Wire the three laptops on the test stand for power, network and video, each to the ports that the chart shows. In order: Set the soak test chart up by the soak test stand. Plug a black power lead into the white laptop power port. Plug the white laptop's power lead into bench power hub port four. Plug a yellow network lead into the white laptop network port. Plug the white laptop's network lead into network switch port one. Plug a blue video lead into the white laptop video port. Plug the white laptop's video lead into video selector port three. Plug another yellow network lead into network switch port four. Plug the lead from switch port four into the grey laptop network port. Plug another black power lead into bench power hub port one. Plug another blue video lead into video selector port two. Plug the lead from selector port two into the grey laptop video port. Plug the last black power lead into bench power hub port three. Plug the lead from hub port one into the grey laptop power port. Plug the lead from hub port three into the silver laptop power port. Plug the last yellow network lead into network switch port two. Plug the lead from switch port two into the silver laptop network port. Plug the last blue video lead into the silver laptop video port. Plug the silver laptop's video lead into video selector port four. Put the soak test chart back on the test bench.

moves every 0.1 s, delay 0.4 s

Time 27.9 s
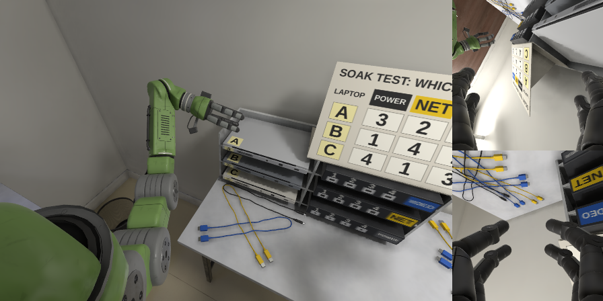C541 R645604292558573536446501584045t518470646i518531646m482531646r482469647e579624244 L509584382594528480505547588126t518574647i518426647m482426647r482573647e453606327 E525541

hold
hold
hold
hold
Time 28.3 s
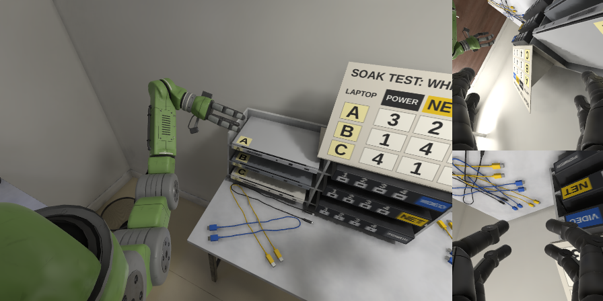C541 R646604292558573536446501584045t518470646i518531646m482531646r482469647e582624245 L510584382594528480505547588126t518574647i518426647m482426647r482573647e456606327 E525541

hold
hold
hold
L506504493501501501500
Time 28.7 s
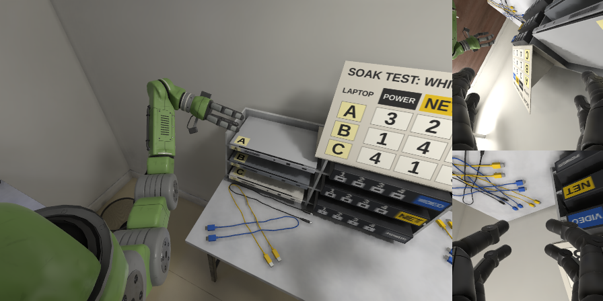C541 R645604292558573536446501584045t518470646i518531646m482531646r482469647e580624244 L509584382594528480505547588126t518574647i518426647m482426647r482573647e454606327 E525541

L512510486501502501500
L524518477502504502500
L534525470502506504500
L540530465503507504500
